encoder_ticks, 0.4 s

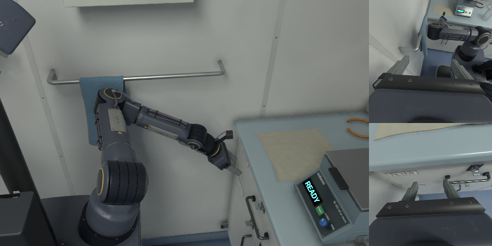R joints -9 90 -89 111 116 27 -28, 331 -590 172, 0 -70 -71, -100 0 0, 65. L joints -25 1 -24 86 30 88 -84, 392 143 618, 7 -76 -64, -100 -9 0, 110. Torso joints 526. Camera -556 -293 1096, 78 -9 -62, -11 -99 0
1942,3070,1041,3314,3364,2354,1729,65,1758,2054,1779,3030,2387,3049,1098,110,526

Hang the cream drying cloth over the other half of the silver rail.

1890,2918,922,3377,3156,2422,1743,65,1758,2054,1779,3031,2387,3048,1097,110,527
